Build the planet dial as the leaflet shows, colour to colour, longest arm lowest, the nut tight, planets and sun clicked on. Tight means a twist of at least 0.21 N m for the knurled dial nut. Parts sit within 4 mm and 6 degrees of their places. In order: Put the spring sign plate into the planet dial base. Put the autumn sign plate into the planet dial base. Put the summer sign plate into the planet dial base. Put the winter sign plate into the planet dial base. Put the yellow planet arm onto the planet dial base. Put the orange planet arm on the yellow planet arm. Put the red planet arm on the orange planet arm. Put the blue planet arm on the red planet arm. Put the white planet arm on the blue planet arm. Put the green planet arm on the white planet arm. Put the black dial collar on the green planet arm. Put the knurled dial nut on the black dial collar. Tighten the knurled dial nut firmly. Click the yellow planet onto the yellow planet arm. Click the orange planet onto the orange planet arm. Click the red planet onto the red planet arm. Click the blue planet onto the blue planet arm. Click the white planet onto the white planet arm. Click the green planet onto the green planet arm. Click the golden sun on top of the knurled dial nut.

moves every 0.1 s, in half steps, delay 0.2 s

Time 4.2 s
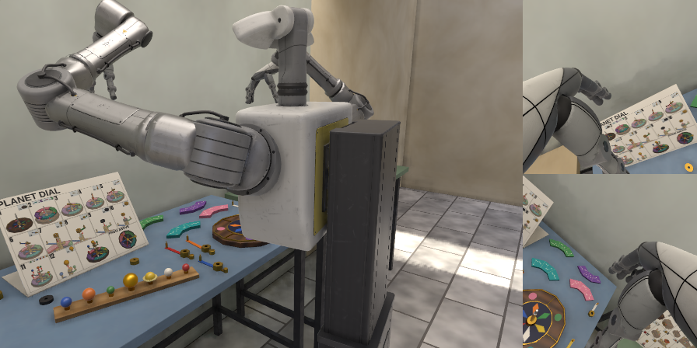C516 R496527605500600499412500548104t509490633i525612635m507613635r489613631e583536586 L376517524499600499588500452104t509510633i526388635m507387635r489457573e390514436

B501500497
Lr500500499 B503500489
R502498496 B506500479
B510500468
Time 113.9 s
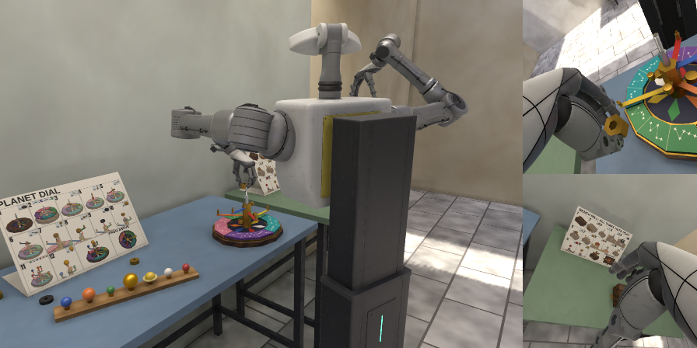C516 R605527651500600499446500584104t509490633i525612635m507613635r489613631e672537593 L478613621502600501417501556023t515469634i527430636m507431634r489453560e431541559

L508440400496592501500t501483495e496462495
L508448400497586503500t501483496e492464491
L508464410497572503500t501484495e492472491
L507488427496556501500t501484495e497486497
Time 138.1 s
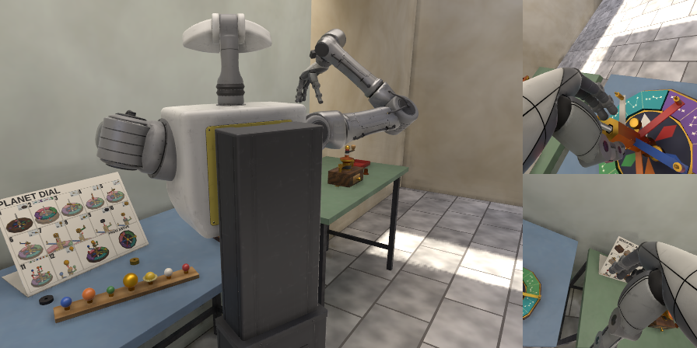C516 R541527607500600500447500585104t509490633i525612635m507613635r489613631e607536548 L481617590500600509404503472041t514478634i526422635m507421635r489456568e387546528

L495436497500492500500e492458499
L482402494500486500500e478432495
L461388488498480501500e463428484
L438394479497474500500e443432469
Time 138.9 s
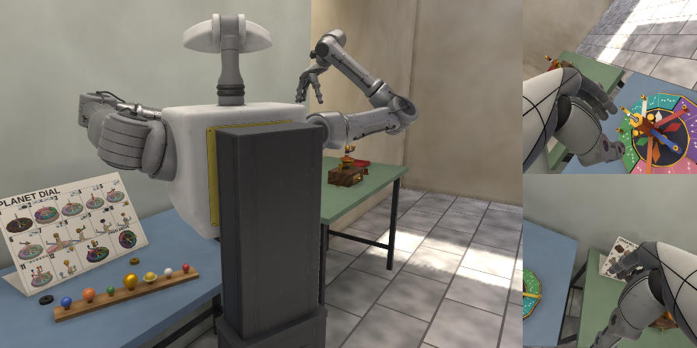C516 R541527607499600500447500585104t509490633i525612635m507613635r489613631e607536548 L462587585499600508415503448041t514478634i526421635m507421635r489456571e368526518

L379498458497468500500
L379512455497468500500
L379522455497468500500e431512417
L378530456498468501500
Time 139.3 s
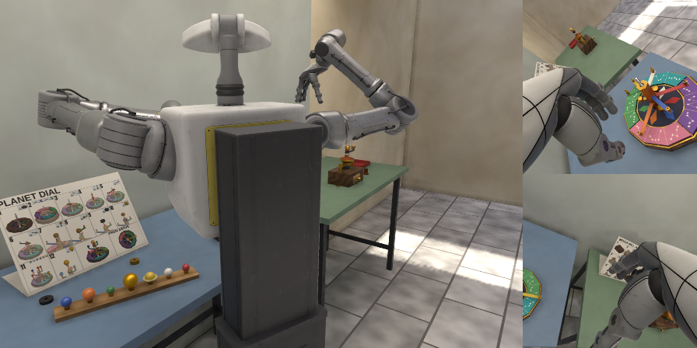C516 R541527607499600499447500585104t509490633i525612635m507613635r489613631e607537548 L436585576498600507430503429041t514478634i526421635m507421635r489456571e349526500

L378536456498468501500
L379542458497470500500
L386544463497472500500
L397544466497474500500
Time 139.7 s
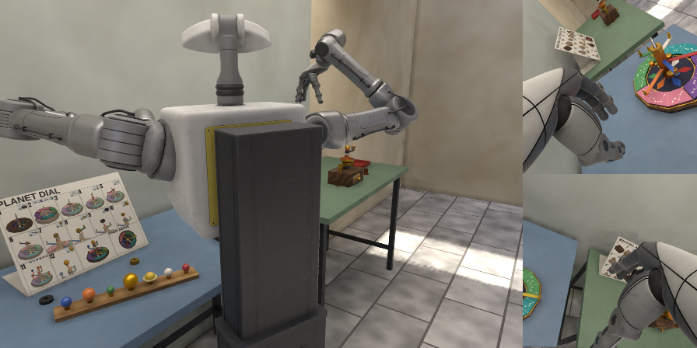C516 R541527607499600500447500585104t509490633i525612635m507613635r489613631e607537548 L410593568497600505448503415041t514478634i526421635m507421635r489456571e336531480

L410544470498478501500
L430542478500482500500e483520452
L450540484500486500500
L470532489500492500500
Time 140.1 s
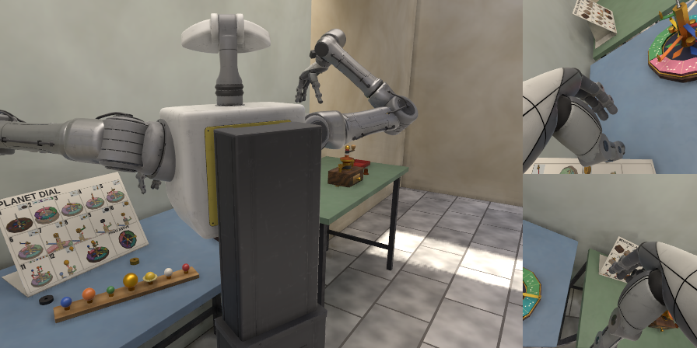C516 R541527607499600500447500585104t509490633i525612635m507613635r489613631e607537548 L391602562497600504463502407041t514478634i526421635m507421635r489456571e330537465

L486516493
hold
hold
hold
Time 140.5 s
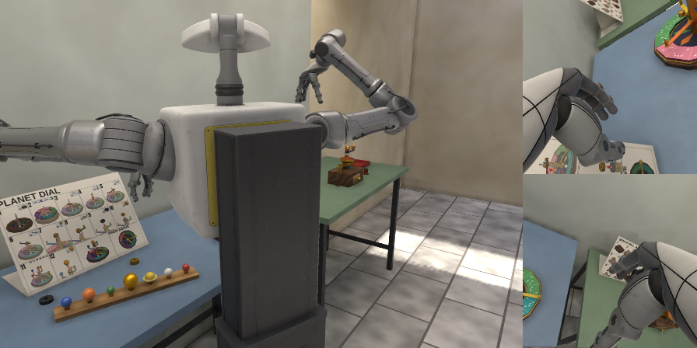C516 R541527607499600500447500585104t509490633i525612635m507613635r489613631e607537548 L387607561497600504466502406041t514478634i526421635m507421635r489456571e329539463

Lt499503501i499496502m500503498
Lt498512502i497485503m499518487
Lt496522501i495479501m499529469
Lt496525499i494477499m500525458
Lt497521497i494481496m501514463
Li495488497
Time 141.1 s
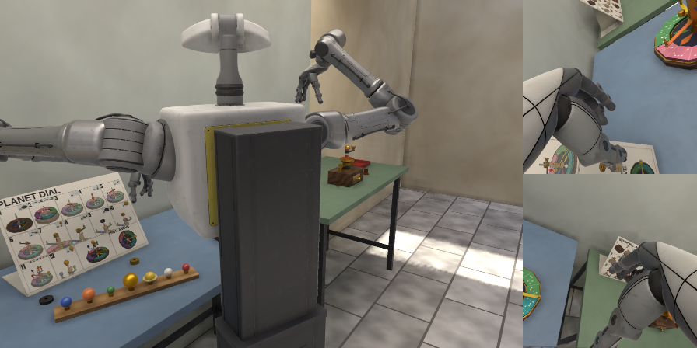C516 R541527607500600500447500585104t509490633i525612635m507613635r489613631e607537548 L387607561497600504466502406053t511493636i522404637m505445613r489456571e329539463

Lm500502492
Lm500500494
Lt500501500
Lm500500497 B499496502
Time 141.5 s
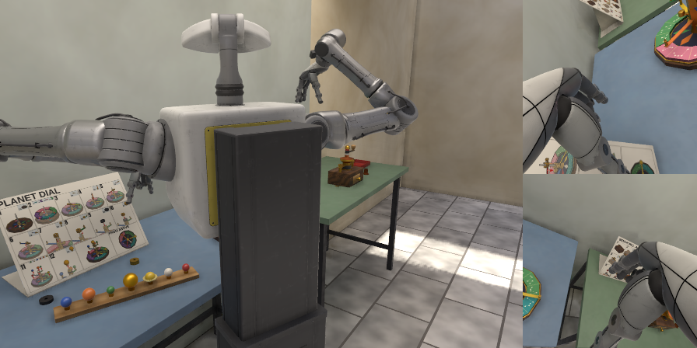C516 R541527607500600500447500585104t509490633i525612635m507613635r489613631e607537548 L387607561497600504466502406072t509509633i516390635m506453584r489456571e329539463

B497489506
B494480510
B491472514
B489464518
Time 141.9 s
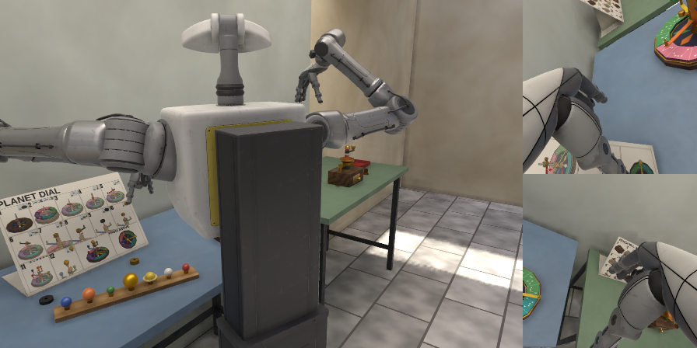C516 R542527609500600500446500584104t509490633i525612635m507613635r489613631e610537552 L388607560497600504468503405073t509510633i516390635m506453580r489456571e334539462

B488456521
B486450524
B484444528
B483440530
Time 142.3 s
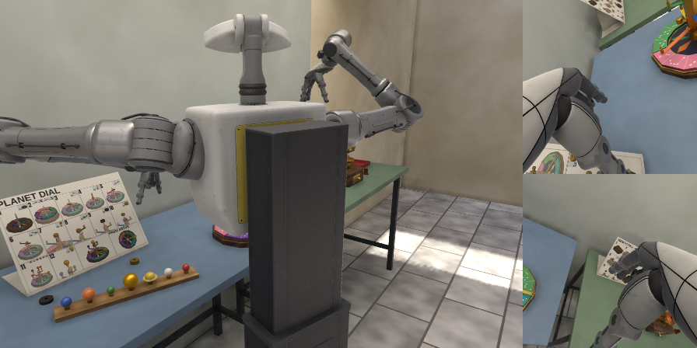C516 R551527618500600500441500580104t509490633i525612635m507613635r489613631e621537565 L401607559496600504474503404073t509510633i516390635m506453580r489456571e351539458

B483437531
B482435532
B482433533
B482434533
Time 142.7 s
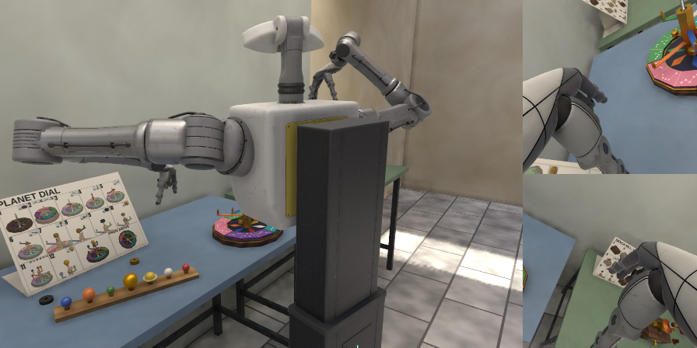C516 R562527632500600500433500575104t509490633i525612635m507613635r489613631e637537585 L418607560496600503483502402073t509510633i516390635m506453580r489456571e378539454

B482436532
B483438530
B484442528
B485447526
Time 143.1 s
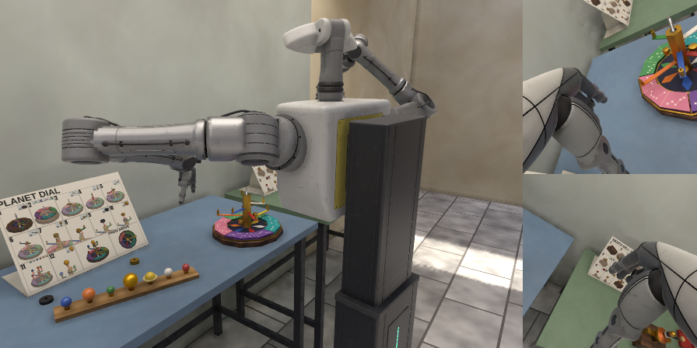C516 R571527646500600499427500569104t509490633i525612635m507613635r489613631e651537608 L433607562496600503491502400073t509510633i516390635m506453580r489456571e405539452

B487453523
B489460520
B491468516
B493476512
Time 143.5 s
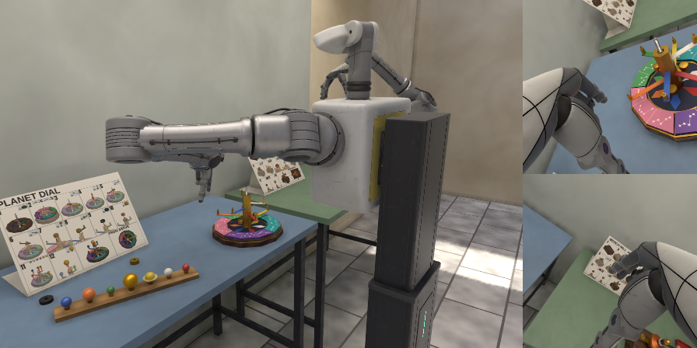C516 R578527659500600499422500563104t509490633i525612635m507613635r489613631e659536626 L447607564495600502499502400073t509510633i516390635m506453580r489456571e426539453

B495485508
B497494504
hold
hold
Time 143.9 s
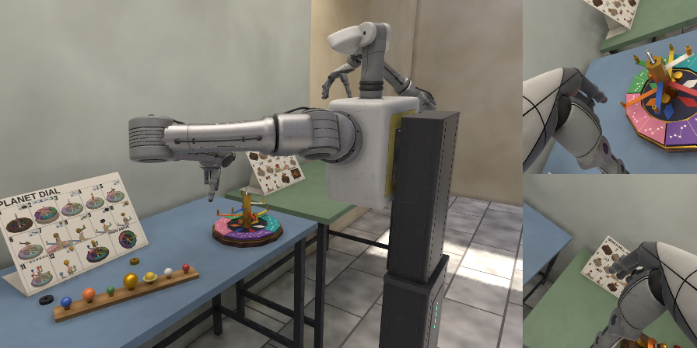C516 R580527664500600499420500560104t509490633i525612635m507613635r489613631e662536632 L452607565495600502502502400073t509510633i516390635m506453580r489456571e433539453

hold
hold
hold
hold
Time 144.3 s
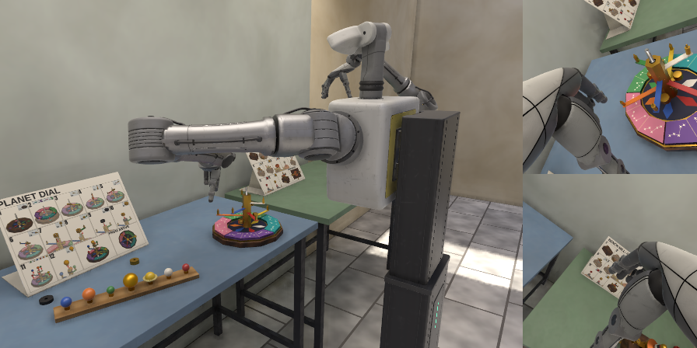C516 R579527663500600500420500560104t509490633i525612635m507613635r489613631e662537632 L452607565496600502502502400073t509510633i516390635m506453580r489456571e433539453

hold
hold
hold
L473506473500492500500t501496501i500501501
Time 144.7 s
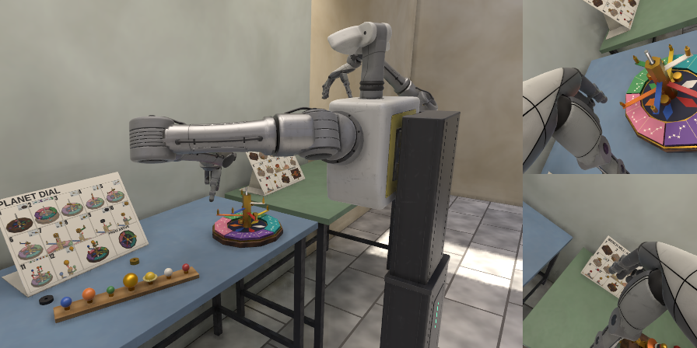C516 R580527664500600499420500560104t509490633i525612635m507613635r489613631e662537632 L452607565495600502502502400073t509510633i516390635m506453580r489456571e433539453

L441512448500482500500t501492501i500505501
L417518429502476499500t502490501i500508501
L405522417502472499500t502489500i500510500
L400522417500468500500t502490500i500510500
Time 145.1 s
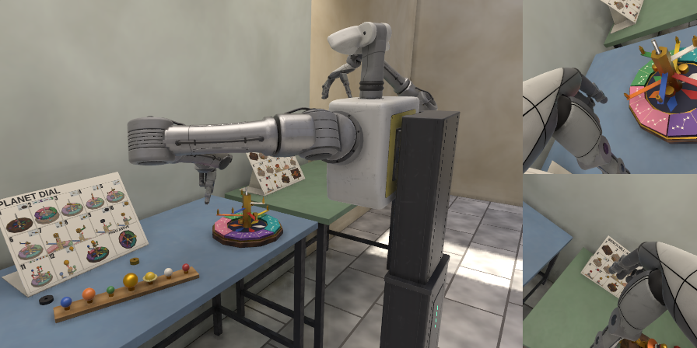C516 R580527664500600499420500560104t509490633i525612635m507613635r489613631e662537632 L441609556496600502513503401063t510503634i516395636m506453580r489456571e435539443

L399520420500464500500t502490496i500510497e517492442
L404522422500464500500t502490493i500510494
L405524420500464500500t503490490i500510491
L405526420500462500500t502492492i500510490
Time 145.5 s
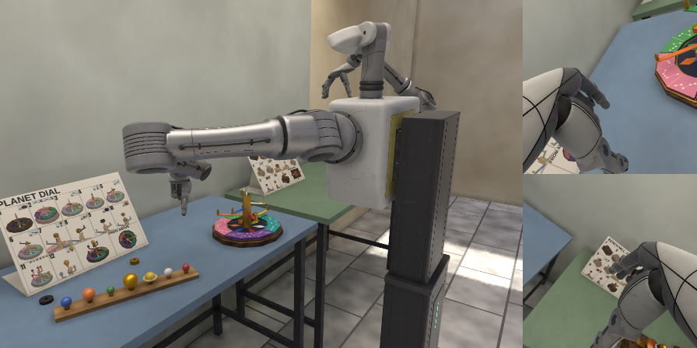C516 R580527664500600499420500560104t509490633i525612635m507613635r489613631e662537632 L419614539496600501537503407042t512489631i516409633m506453580r489456571e439538429

L406524422500462500500t501496495i500504495
L408526421500460500500t500498498i500503497
L408526421500460500500t500499499
L405528417500460500500e507508486
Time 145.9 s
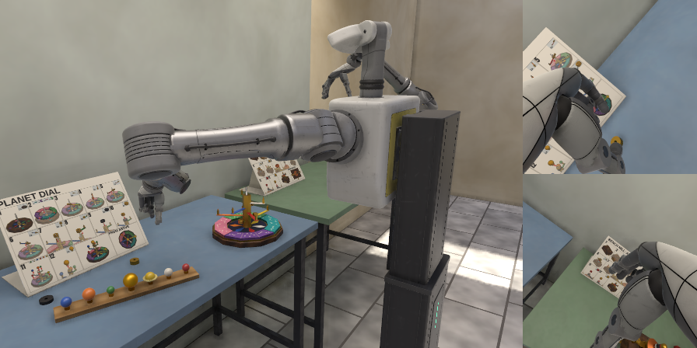C516 R580527664500600499420500560104t509490633i525612635m507613635r489613631e662537632 L401619524497600500559502419030t514482623i516417624m506453580r489456571e443540421

L405528417501462502500t499501502
L405526420500462503500t500497501i501505499m500500498r500500499
L406528422500462503500t500500501i500501500m501500500r500500501
L405532423500462500500t500497499i500503500m500500499r500500499
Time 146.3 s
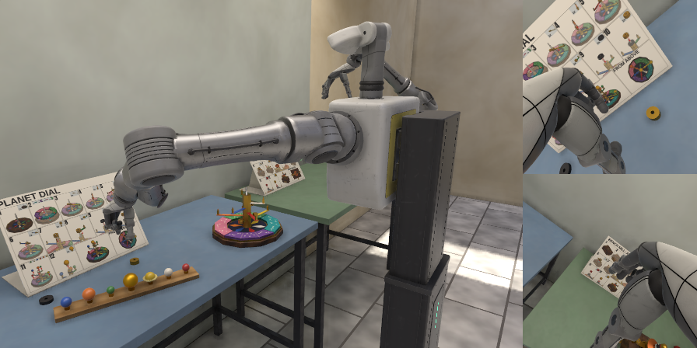C516 R580527663500600499420500560104t509490633i525612635m507613635r489613631e662537632 L378626504498600500582502443029t514482624i517419623m506453580r489456571e444543419

L403534424500464500500t500500499i499498501m500500501r500500501
L403538427500466503500i500498500e487530534
L407538429500468503500t500500499e485532541
L418536438500472503500
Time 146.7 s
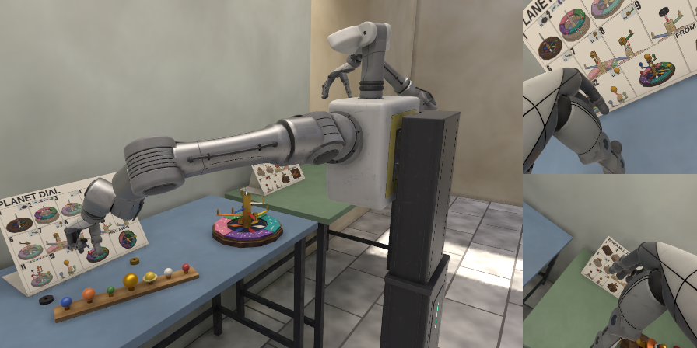C516 R579527663500600499420500560104t509490633i525612635m507613635r489613631e662537632 L357634487499600500594501466027t515480623i517420624m507453580r489456571e442548423

L435538450500478503500
L455534465500484503500
L472532479500488503500
L488520492500492503500
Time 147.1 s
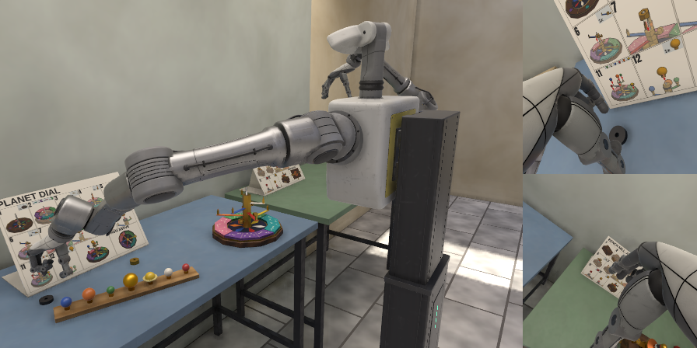C516 R579527663500600499420500560104t509490633i525612635m507613635r489613631e662537632 L343641477499600500598501482028t515480622i517419623m507453580r489456572e440556431

L497506500
L501498502498500501500
hold
hold
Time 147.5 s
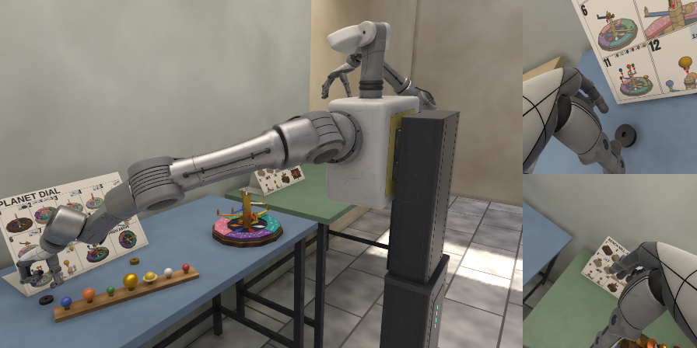C516 R579527663500600499420500560104t509490633i525612635m507613635r489613631e662537632 L340645475498600500599502486028t515480622i517419623m507453580r489456572e440559433

hold
hold
L503498500
L503498503
hold
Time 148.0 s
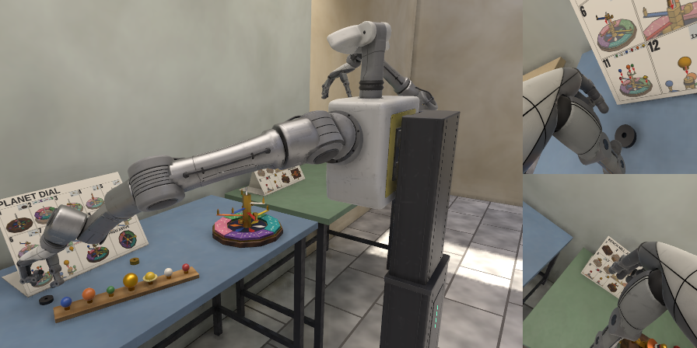C516 R579527663500600499420500560104t509490633i525612635m507613635r489613631e662537632 L340645475498600500599502486028t515480622i517419623m507453580r489456572e440559433

hold
hold
L503518497
L503538495
L503548495
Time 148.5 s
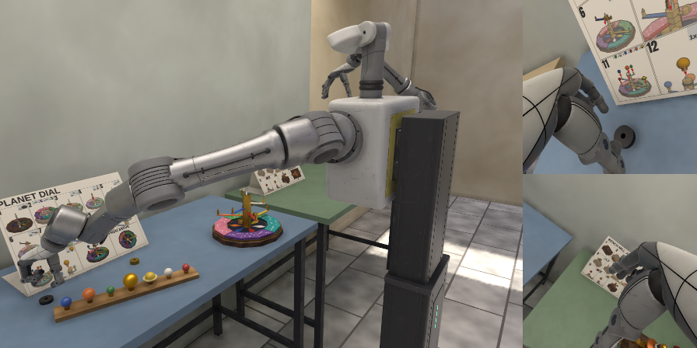C516 R579527663500600499420500560104t509490633i525612635m507613635r489613631e662537632 L340645475498600500599502486028t515480622i517419623m507453580r489456572e440560434

L502544496
L502534499
L503522497t500498500i500501500
L503512497t501495500i501505500
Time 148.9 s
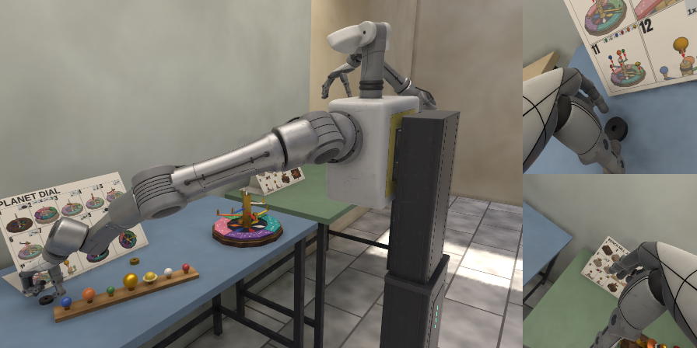C516 R579527663500600499420500560104t509490633i525612635m507613635r489613631e662537632 L340655475498600500599502486028t515480622i517419623m507453580r489456572e440567438

hold
hold
Lt501496500i500504500
Li500504500
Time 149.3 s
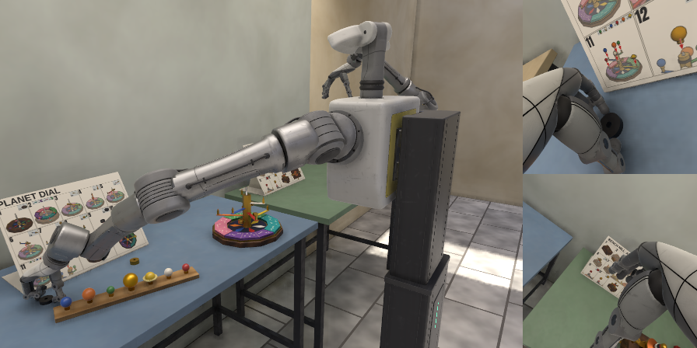C516 R580527663500600499420500560104t509490633i525612635m507613635r489613631e662537632 L341657474498600500599502486022t515476622i518423623m507453580r489456572e440568438

Lt501496501i500504501
L504504499t500500501i500504501
Lt500499500i500502500m500500499r500500499
Lt500496499i501504498m500500497r500500497
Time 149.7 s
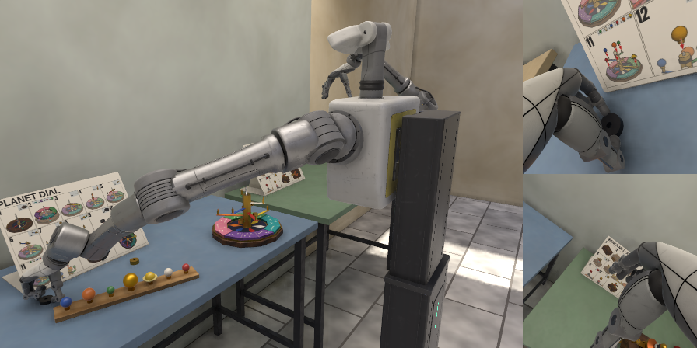C516 R580527664500600499420500560104t509490633i525612635m507613635r489613631e662537632 L340657475497600500599502486018t516474622i517425624m507453580r489456572e440568438

L504502499t500496499m500500496
L504498499t500495500i501505499r500500497
L504494499m500500497r500500497
L504490499m500500497r500500497
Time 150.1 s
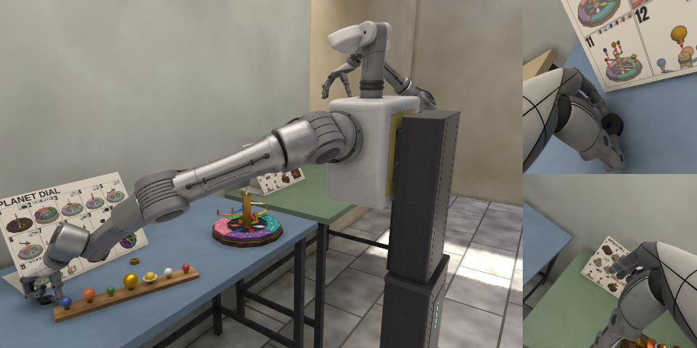C516 R579527663500600499420500560104t509490633i525612635m507613635r489613631e662537632 L341657474498600500599502486017t516473622i518426623m507453577r489456569e441568438

L503484497
L502480499t500495499m500500497r500500497
L502478499
L507472502m500500497r500499497
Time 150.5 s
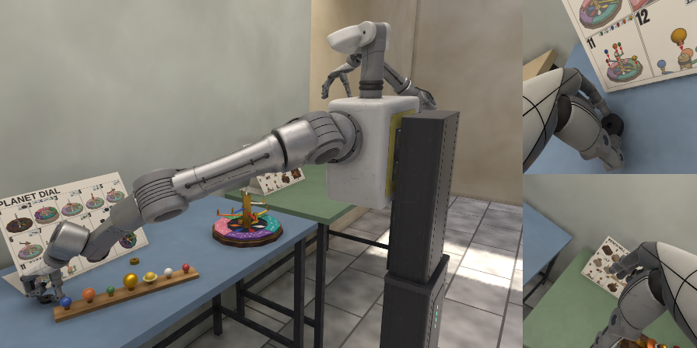C516 R579527663500600499420500560104t509490633i525612635m507613635r489613631e662537632 L341655474498600500599502486017t516473622i518426623m507453574r489456566e440566436

L529458520500502500500e500462472
L556446542500506500500m500499498r500499499
L576446557500508500500
L588450568502508499500
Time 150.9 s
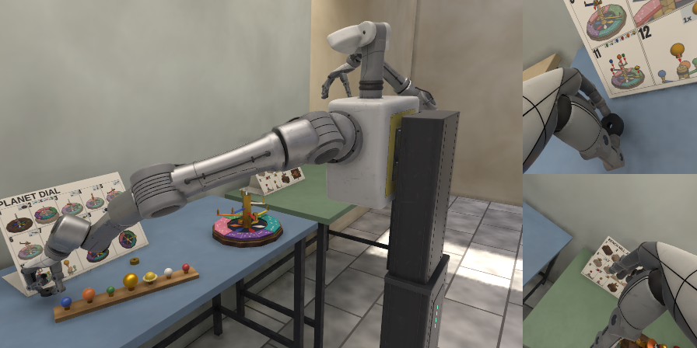C516 R579527663500600499420500560104t509490633i525612635m507613635r489613631e662537632 L346646479497600499599503484017t516473622i518426623m507453570r489455562e441558430

L593454574500508497500
L594458575500510497500
L595458577500512497500e501474492
L594460575500510497500e495480504
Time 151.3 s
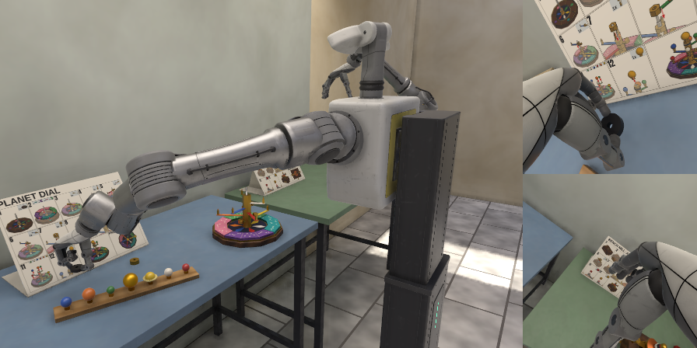C516 R580527663500600499420500560104t509490633i525612635m507613635r489613631e662537632 L363637492497600499598503479017t516472622i518426623m507452570r489455562e443553423

L592460577500510497500e493486511
L592462579500512497500e491492518
L594466578500512497500e489500525
L594468578500512497500e485502536
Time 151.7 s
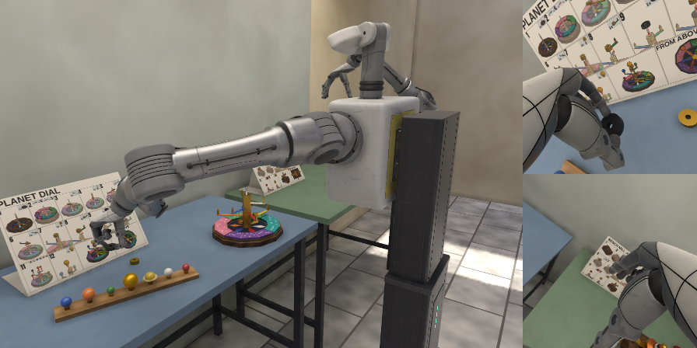C516 R580527663500600499420500560104t509490633i525612635m507613635r489613631e662537632 L385628511497600500596503471017t516472622i518426623m507452570r489455562e442549424

L594470578500512497500e483504542
L595468577500512497500e483506545
L597468576500512497500e483506551
L595468574500512500500
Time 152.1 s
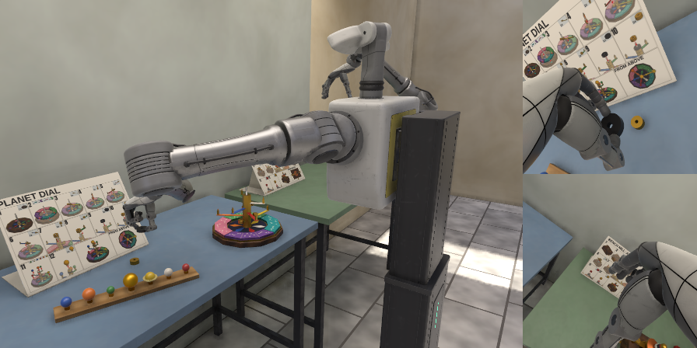C516 R580527664500600499420500560104t509490633i525612635m507613635r489613631e662537632 L402622526497600500593503464017t516472622i518426623m507452570r489455562e439550431

L593468574500510500500
L593470574499510498500
L591472572499512498500e485510582
L591474572499512498500e488506588
